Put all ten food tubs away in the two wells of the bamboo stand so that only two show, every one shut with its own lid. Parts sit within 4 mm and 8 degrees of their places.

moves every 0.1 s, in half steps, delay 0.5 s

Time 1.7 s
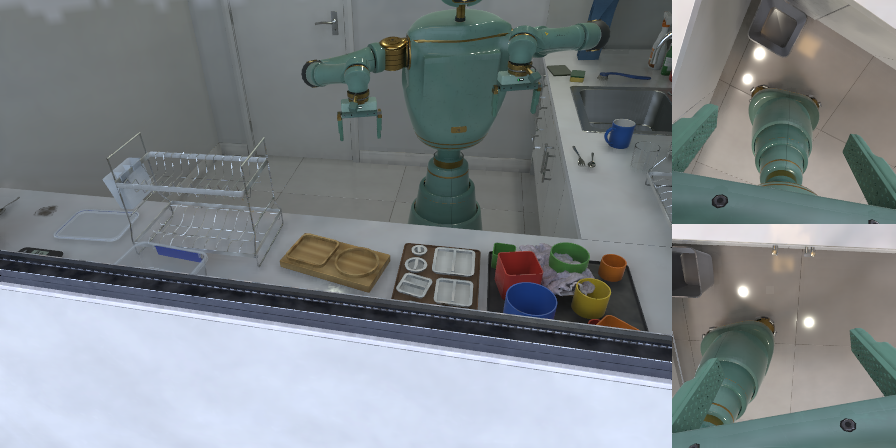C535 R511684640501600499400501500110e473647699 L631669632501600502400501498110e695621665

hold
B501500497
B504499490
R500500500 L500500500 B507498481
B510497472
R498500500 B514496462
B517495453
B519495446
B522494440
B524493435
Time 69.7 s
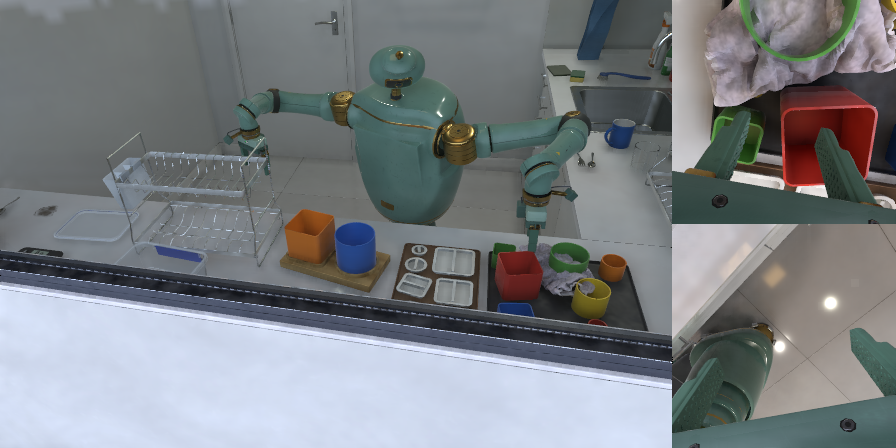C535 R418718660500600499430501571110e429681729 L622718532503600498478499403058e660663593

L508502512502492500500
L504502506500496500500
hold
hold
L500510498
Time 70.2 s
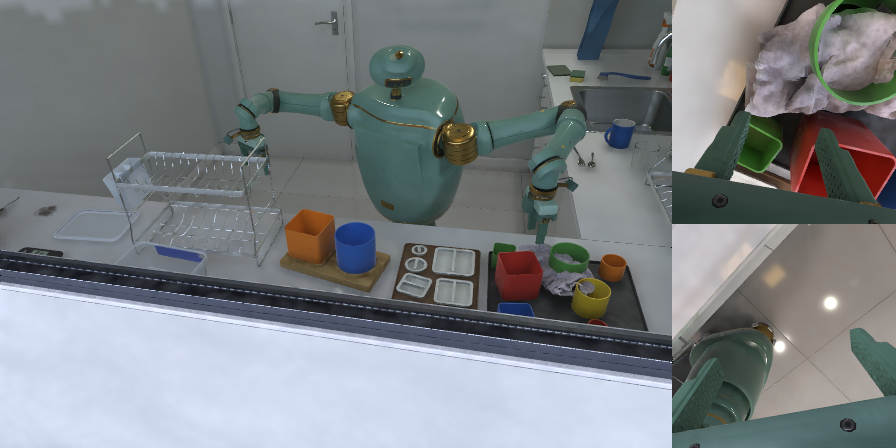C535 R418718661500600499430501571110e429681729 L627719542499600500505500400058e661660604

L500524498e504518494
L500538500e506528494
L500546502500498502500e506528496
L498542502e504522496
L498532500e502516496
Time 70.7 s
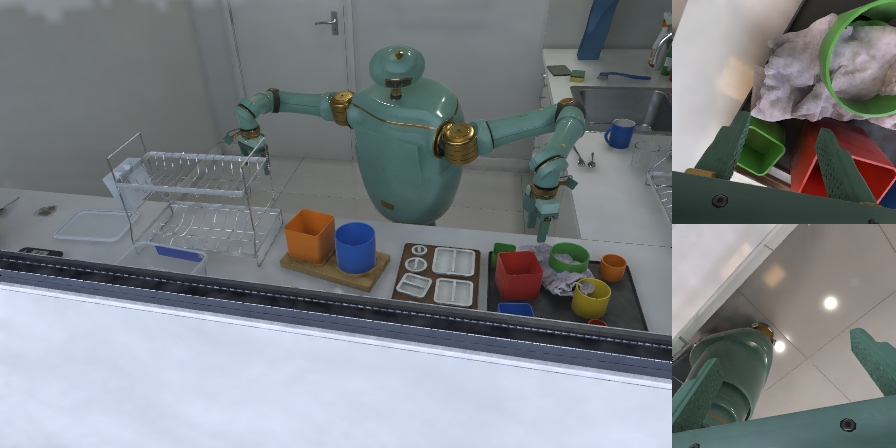C535 R418718661500600499430501571110e429681729 L628720543499600500509501400058e661660606

L500522498e500512496
L500514498e500508496
hold
hold
hold
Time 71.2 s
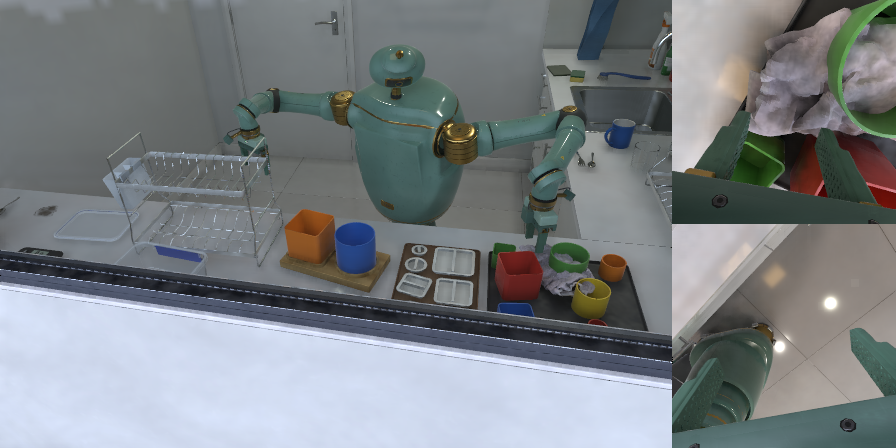C535 R418718661500600499430501571110e429681729 L627730543498600501510501401058e663666605

L500504500
L500510500
L500512500
L500512500
L500510500
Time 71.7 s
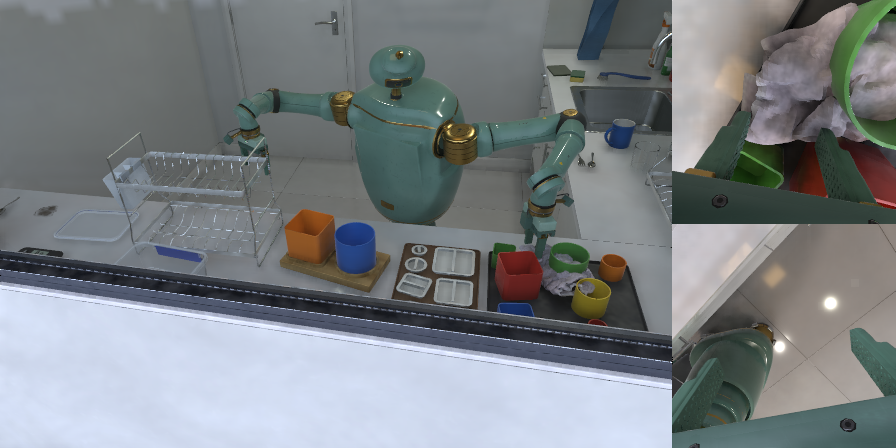C535 R418718661500600499430501571110e429681729 L627733543498600501510501401058e663667604

L500506500
hold
hold
hold
L500504500
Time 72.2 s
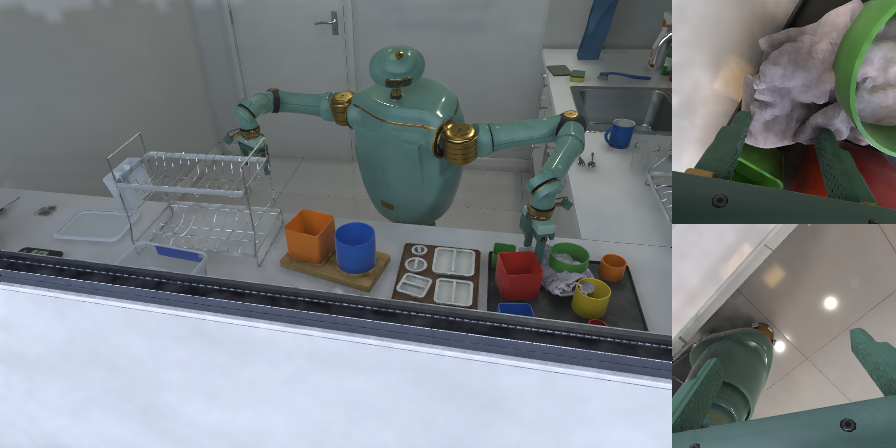C535 R418718661500600499430501571110e429681729 L627736543498600501510501401058e663668604

L502510502
L502512500
L500512500e502512498
L500510500
L500506500
hold
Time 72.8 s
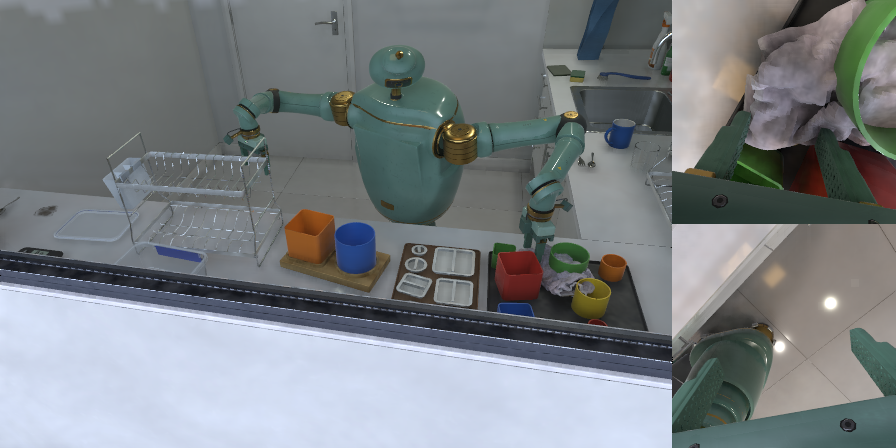C535 R418718661500600499430501571110e429681729 L627737543498600501510501401058e663669603

hold
hold
L500506502
L500512502
L500516500
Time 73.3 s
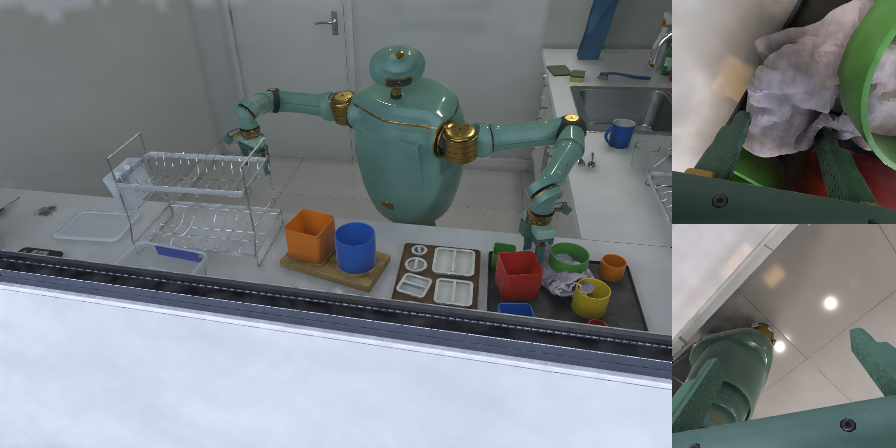C535 R418718661500600499430501571110e429681729 L627739543498600501510501401058e663671603

L500516498
L500512500
L500506500
L500504500
L500502500
hold
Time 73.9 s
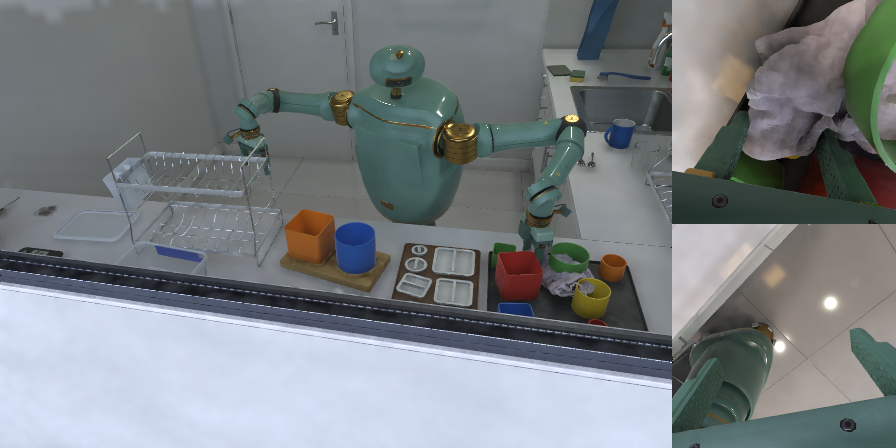C535 R418718661500600499430501571110e429681729 L627742543498600501510501401058e663671603

hold
hold
L500500500500500500497
hold
L500500500500500500497
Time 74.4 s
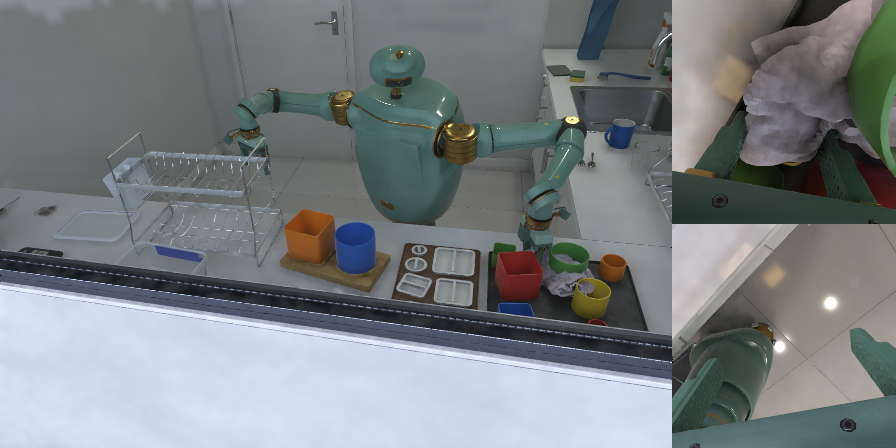C535 R418718661500600499430501571110e429681729 L627744543498600501510501401058e663672602

hold
L500500500500500500497
hold
L500500500500500500497
hold
L500500502500500500497
hold
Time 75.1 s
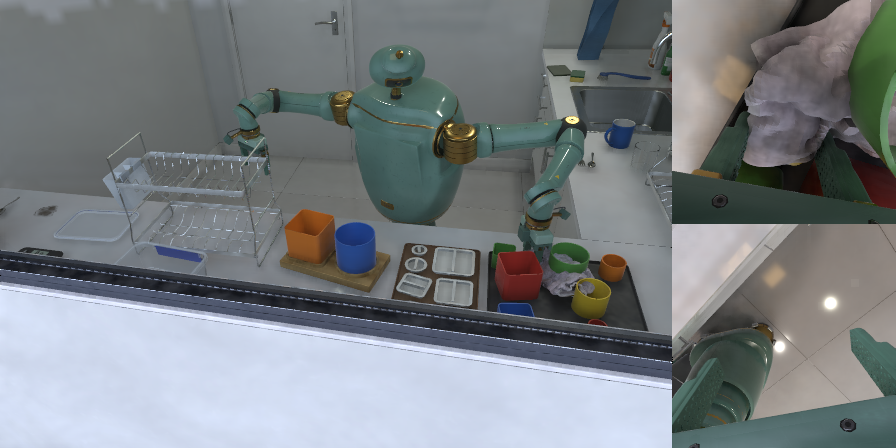C535 R418718661500600499430501571110e429681729 L627744543498600500510501401052e663672602

L500500500500500500497
hold
L502500500500500500497
hold
L500500500502500500497
L500494500e500504502
L502484500
L500474500500500500497
